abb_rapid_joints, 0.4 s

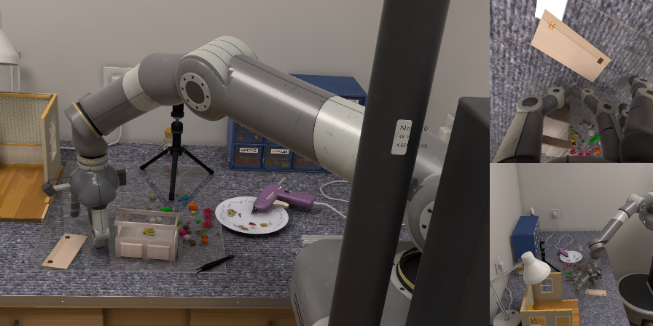R joints -49 75 -13 49 -7 65 4, 603 503 29, 6 -2 -100, 95 31 5, 0, tips 0 -12 175, 30 107 170, 0 7 178, -30 107 169. Torso joints 781. Camera -558 349 767, 90 -12 -43, -9 -99 8
MoveAbsJ [-49.4,74.9,-12.7,49.2,-6.7,64.9,4.3], vmax, fine, tool0;
g_MoveTo 0.0;
Set_thumb [0.0,-12.2,175.5];
Set_index [30.3,107.3,169.7];
Set_middle [0.0,7.0,178.3];
Set_ring [-30.3,107.3,169.4];
Set_torso [780.7];

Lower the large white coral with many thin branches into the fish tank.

MoveAbsJ [-49.9,73.2,-11.1,52.9,-7.9,63.3,-1.5], vmax, fine, tool0;
Set_thumb [0.0,-9.4,174.3];
Set_index [30.3,107.3,169.2];
Set_middle [0.0,1.0,176.2];
Set_ring [-30.3,107.4,169.3];
